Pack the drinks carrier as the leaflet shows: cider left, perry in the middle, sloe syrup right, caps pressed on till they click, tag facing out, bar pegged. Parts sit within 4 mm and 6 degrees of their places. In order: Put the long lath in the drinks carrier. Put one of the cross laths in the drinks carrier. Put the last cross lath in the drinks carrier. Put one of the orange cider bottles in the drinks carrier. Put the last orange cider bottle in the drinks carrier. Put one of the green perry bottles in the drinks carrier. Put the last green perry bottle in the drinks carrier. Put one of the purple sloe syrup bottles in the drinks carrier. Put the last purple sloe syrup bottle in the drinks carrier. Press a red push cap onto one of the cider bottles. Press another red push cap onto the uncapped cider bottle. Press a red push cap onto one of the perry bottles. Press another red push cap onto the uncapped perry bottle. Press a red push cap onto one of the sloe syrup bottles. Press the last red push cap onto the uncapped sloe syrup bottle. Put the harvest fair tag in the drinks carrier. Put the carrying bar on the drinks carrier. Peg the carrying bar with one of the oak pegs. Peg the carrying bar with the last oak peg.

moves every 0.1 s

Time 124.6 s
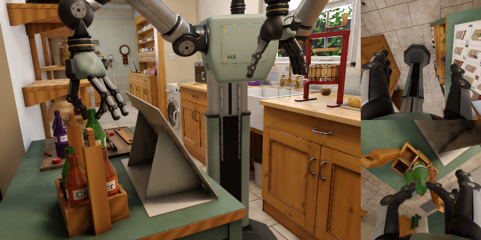C514 R442533407502600500597498476016t500483644i523578645m500516646r477578645e453437482 L566515439501600501401501487126t500576645i523426647m500426647r477426647e628433480

R501504502
R501511502
R501514502
R501514502
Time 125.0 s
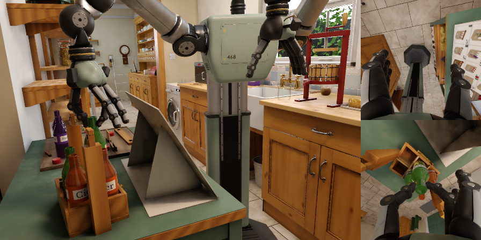C514 R442539407502600500597498476016t500483644i523578645m500516646r477578645e452439482 L566515439501600501401501487126t500576645i523426647m500426647r477426647e628433480

R501507502
hold
hold
hold
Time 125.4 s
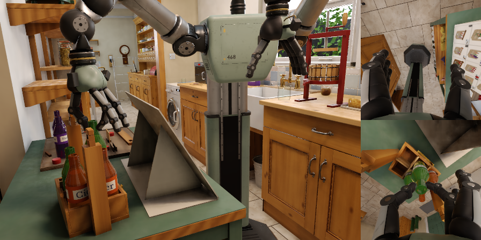C514 R442541407502600500597498476016t500483644i523578645m500516646r477578645e452441481 L566515439501600501401501487126t500576645i523426647m500426647r477426647e628433480

hold
hold
R500497501
hold
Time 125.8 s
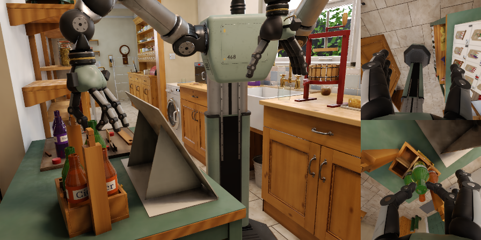C514 R442541407502600500597498476016t500483644i523578645m500516646r477578645e452441481 L566515439501600501401501487126t500576645i523426647m500426647r477426647e628433480

R501497502
hold
hold
R501507502
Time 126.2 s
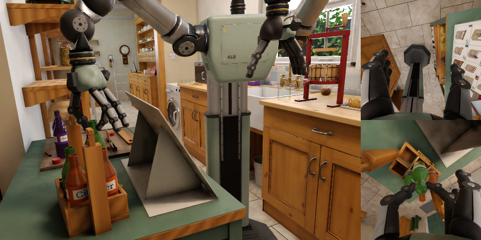C514 R442541407502600499597498476016t500483644i523578645m500516646r477578645e452441481 L566515439501600501401501487126t500576645i523426647m500426647r477426647e628433480

R501518502
R501524502
R501523502
R501520502
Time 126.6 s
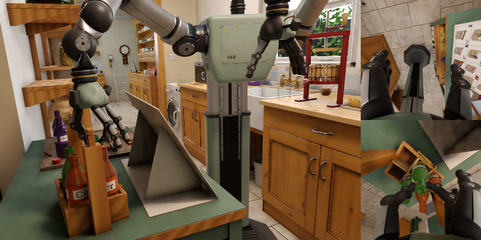C514 R442552407502600500597498476016t500483644i523578645m500516646r477578645e450445479 L566515439501600501401501487126t500576645i523426647m500426647r477426647e628433480

R501515502
R501508502t500517493m500472486
hold
hold
